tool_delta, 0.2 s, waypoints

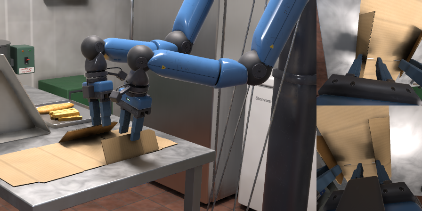R -157 448 1542, 13 98 -13, -67 18 72, 40. L -66 449 1446, -12 98 14, -68 -18 71, 41. Base. Camera 512, 1 25 97, 100 -4 0

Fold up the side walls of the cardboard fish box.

R499500500500501500500 L500501500499501500499 B500500500
